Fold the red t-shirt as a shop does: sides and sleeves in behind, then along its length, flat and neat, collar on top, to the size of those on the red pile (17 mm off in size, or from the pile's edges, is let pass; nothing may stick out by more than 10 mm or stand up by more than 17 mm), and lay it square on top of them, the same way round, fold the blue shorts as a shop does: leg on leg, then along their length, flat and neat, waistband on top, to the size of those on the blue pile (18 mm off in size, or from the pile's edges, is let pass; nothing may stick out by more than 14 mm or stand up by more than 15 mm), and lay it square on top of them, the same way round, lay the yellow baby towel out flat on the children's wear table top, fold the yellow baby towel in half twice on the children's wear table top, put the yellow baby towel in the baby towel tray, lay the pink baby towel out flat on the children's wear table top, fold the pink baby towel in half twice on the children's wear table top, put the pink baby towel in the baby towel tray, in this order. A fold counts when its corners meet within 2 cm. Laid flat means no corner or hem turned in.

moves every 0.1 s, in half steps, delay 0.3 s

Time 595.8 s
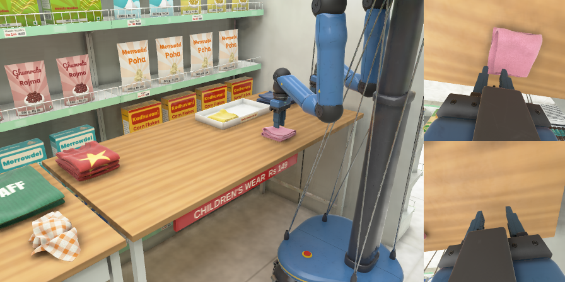C523 R638636714490599510572500570050e677600639 L575644628497600498571503570028e603599555

L506516500488500511500
L504516499490502511500
L503518499493500508500
L503518499494500506500
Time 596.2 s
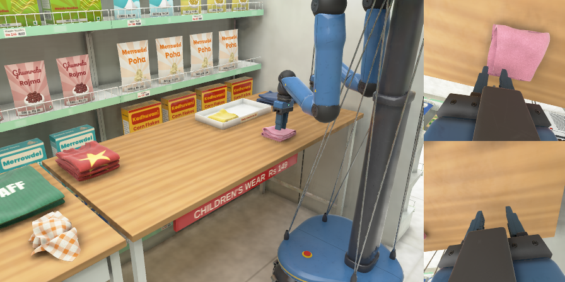C523 R638636714490599510572500570050e677600639 L576647628490599490571514569028e601599557

L501518496494500506500
L503518499494500504500
L502518501497500503500
L500518500497500503500
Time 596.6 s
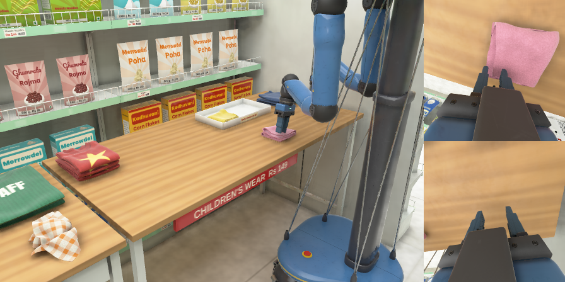C523 R638636714490599510572500570050e677600639 L577651628484597484570523568028e600600558

L501516498497500503500
L503512499497500503495
L502510501497500503500
L504510501497500503491
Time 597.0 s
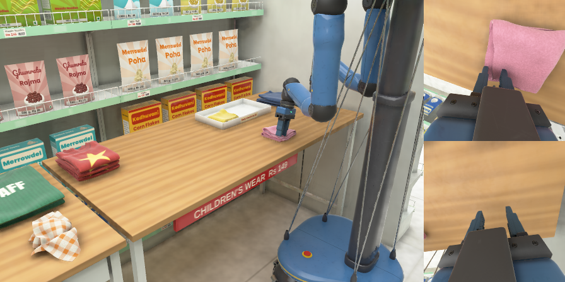C523 R638636714490599510572500570050e677600639 L577655628481596482569527567027e599600560

L504510501497500503500
L502508501495500503494
L504508501495500503500
L502508501495500503497
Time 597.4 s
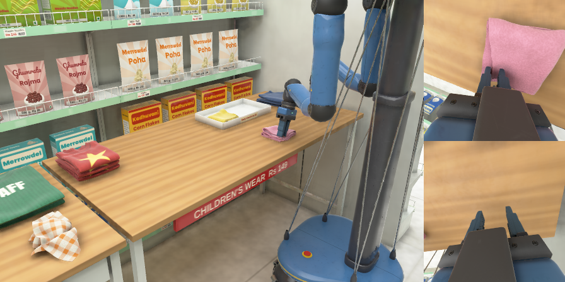C523 R638636714490599510572500570050e677600639 L578655629478596480568530567018e599600561

L502508501497500503500
L502508501497500503500
hold
L502506501498500499497
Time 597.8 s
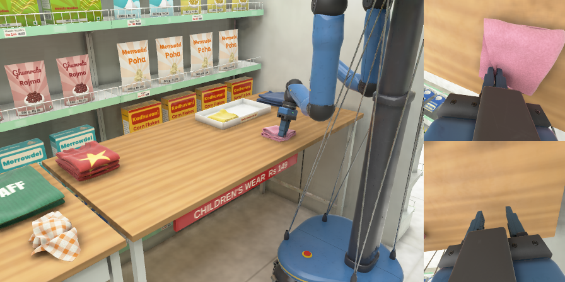C523 R638636714490599510572500570050e677600639 L578656629476594478567533566007e598600563

L503506503
hold
L502504501
hold
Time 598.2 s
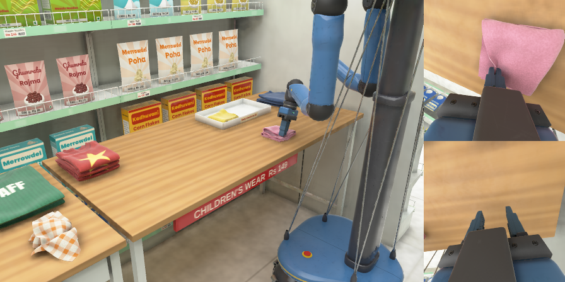C523 R638636714490599510572500570050e677600639 L579656630475594476567535566003e598600564

L502506501500500500490
hold
hold
hold
hold
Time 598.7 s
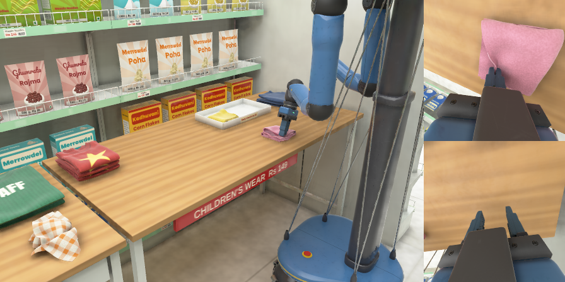C523 R638636714490599510572500570050e677600639 L579655630475594476567535566003e598600564

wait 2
L501500498504500495500
L501496498507500492500
L501494498507500492500
L499492496508500490500
L497490495510500489500
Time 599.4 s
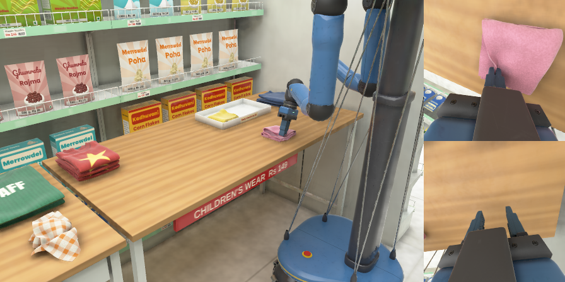C523 R638636714490599510572500570050e677600639 L579655630477595479568531567003e598600563

L497490497513500487500
L497492495515500486500
L496494494516500482500
L496494494519500481500
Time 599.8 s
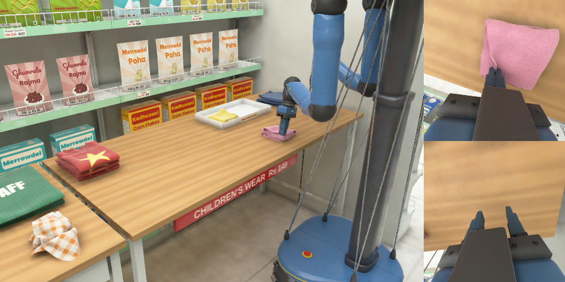C523 R638636715490599510572500570050e677600639 L579653629485598486570520569003e600600559

L496496494519500481500
L496498492518500483500
L496498494518500483500
L498502493516500482500
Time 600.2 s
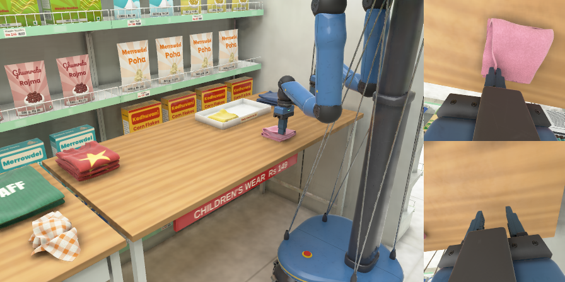C523 R638636714490599510572500570050e677600639 L578652628500600499571501570003e604598553

L497504495516500484500
L497504495515500486500
L497504495513500487500
L499506497510500489500
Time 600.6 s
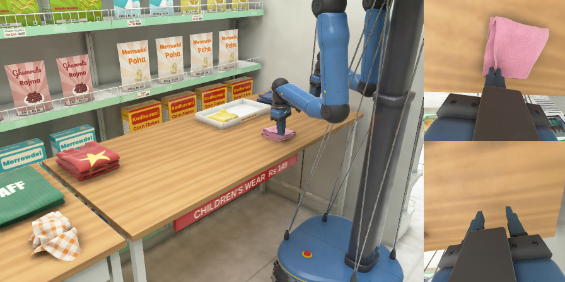C523 R638636714490599510572500570050e677600639 L577652626514598514570480569003e609597550

L499506497510500491500
hold
L501500498
hold
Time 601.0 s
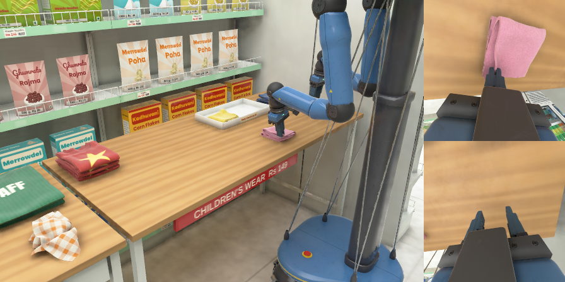C523 R638636714490599510572500570050e677600639 L576653626521596521568470567003e613597550

L500500500501500498500
hold
hold
L502500501500500500514
L502500501500500500521
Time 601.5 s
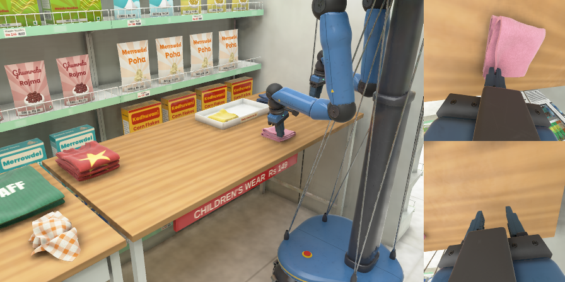C523 R638636714490599510572500570050e677600639 L576653626522595522568469567003e613597550

L500498500
L498494499500500500527
L497488497
L495484496497500501500
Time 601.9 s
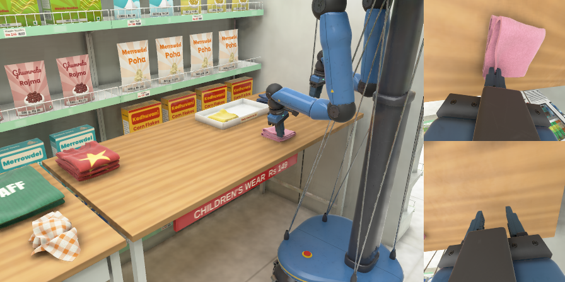C523 R638636714490599510572500570050e677600639 L577653626522595521568469567003e613597550

L494484498497500503500
L494484498499500504504
L492484497501500503500
L491482497501500503500
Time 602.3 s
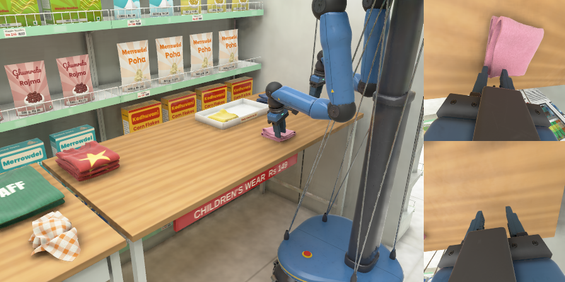C523 R638636714490599510572500570050e677600639 L576651625521596521568471567030e613597551

L489480496501498503500
L487480496501498503505
L485482495503500505500
L485484493503500505500
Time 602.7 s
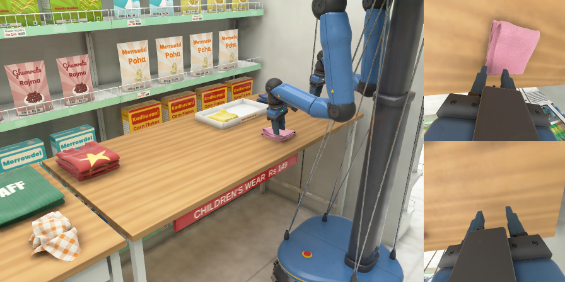C523 R638636714490599510572500570050e677600639 L573646624518596521569472567034e614597551

L486486491503498503500
L486490491503498503503
L487492494503498503500
L489494494
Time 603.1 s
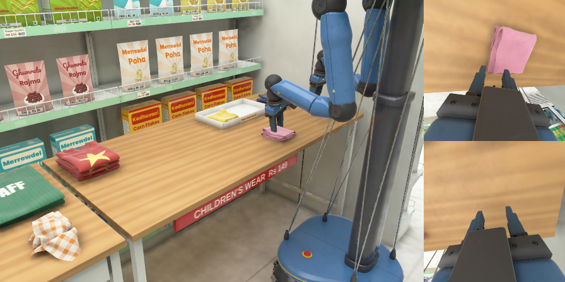C523 R638636714490599510572500570050e677600639 L571643623516596523569473567039e615597551

L493496496
hold
hold
hold
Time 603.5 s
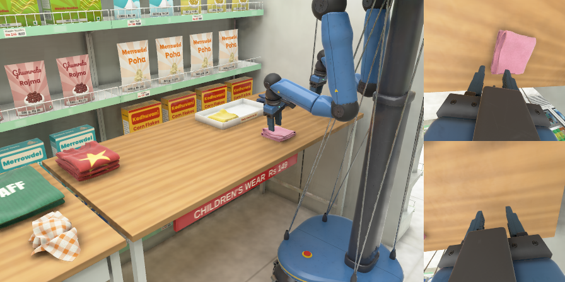C523 R638636714490599510572500570050e677600639 L568641622514596525569473567042e617596552

L505500504499500502496
L510502508497500503491
L514502509495500503500
L514502509495500503493
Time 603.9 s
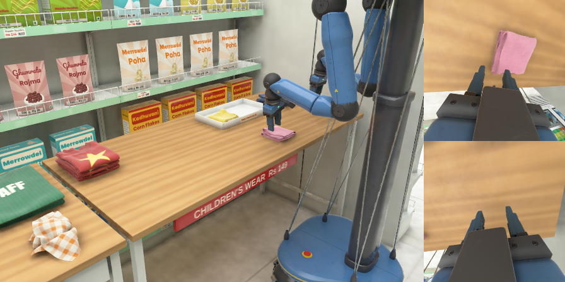C523 R638636714490599510572500570050e677600639 L568641622513596525569473567042e616596551

L514504509494502504500
L514508509492502504492
L516508510492500504500
L516510510492500504492
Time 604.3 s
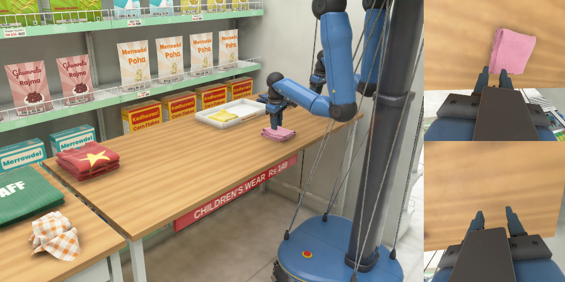C523 R638636714490599510572500570050e677600639 L571642624511597521570478568026e614597550

L514512509491500503500
L515514507491500503497
L513516504491502503500
L511518504491502503495
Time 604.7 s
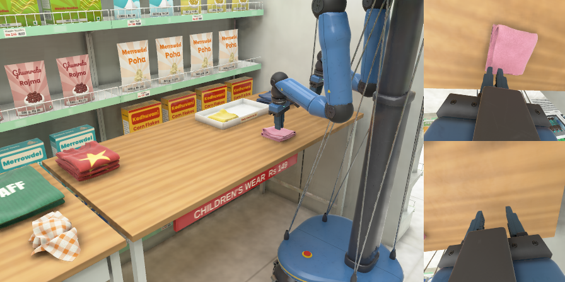C523 R638636714490599510572500570050e677600639 L575644626508599514571485569010e610597549

L509520503492500504500
L506522502493500502500
L499520497495500503500
L494518494497500501500
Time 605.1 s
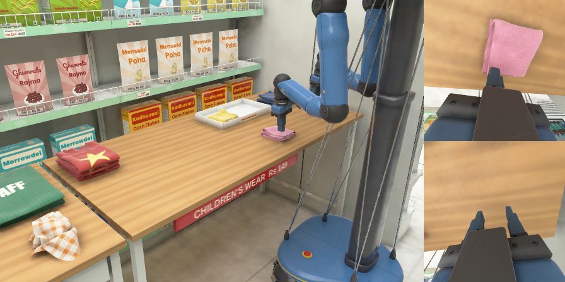C523 R638636714490599510572500570050e677600639 L577649627505600507571492570000e607598550

L492518491
L491516490499500502500
L492514491
L496512494
